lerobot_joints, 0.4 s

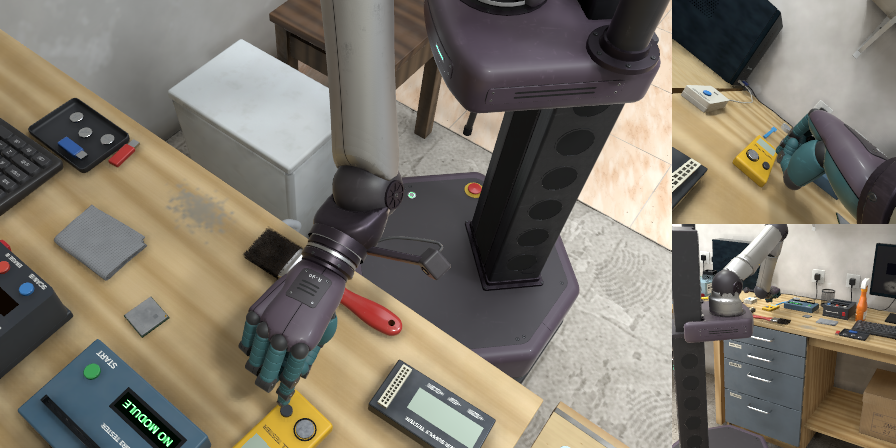R joints -35 57 25 106 1 -51 -23, 399 517 59, 33 46 -82, 47 68 57, 0, tips 23 45 81, 17 48 124, 6 44 74, -10 40 66, -22 39 60. Torso joints 649. Camera 380 781 719, -7 -58 -81, -99 11 1
{"j1.pos": -34.9, "j2.pos": 57.1, "j3.pos": 24.9, "j4.pos": 105.9, "j5.pos": 1.1, "j6.pos": -51.1, "j7.pos": -22.5, "grip.pos": 0, "thumb_x.pos": 22.7, "thumb_y.pos": 45.4, "thumb_z.pos": 81.1, "index_x.pos": 17.1, "index_y.pos": 48.2, "index_z.pos": 124.4, "middle_x.pos": 6.2, "middle_y.pos": 43.5, "middle_z.pos": 74.4, "ring_x.pos": -10.1, "ring_y.pos": 40.1, "ring_z.pos": 66.3, "little_x.pos": -22.5, "little_y.pos": 38.7, "little_z.pos": 60.2, "t1.pos": 649.5}

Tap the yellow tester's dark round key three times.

{"j1.pos": -35.4, "j2.pos": 62.3, "j3.pos": 23.9, "j4.pos": 103.6, "j5.pos": -1.0, "j6.pos": -53.8, "j7.pos": -22.2, "grip.pos": 0, "thumb_x.pos": 21.7, "thumb_y.pos": 44.4, "thumb_z.pos": 80.9, "index_x.pos": 17.0, "index_y.pos": 47.0, "index_z.pos": 124.3, "middle_x.pos": 6.2, "middle_y.pos": 43.4, "middle_z.pos": 74.0, "ring_x.pos": -10.1, "ring_y.pos": 40.1, "ring_z.pos": 66.5, "little_x.pos": -22.2, "little_y.pos": 38.7, "little_z.pos": 60.3, "t1.pos": 649.5}
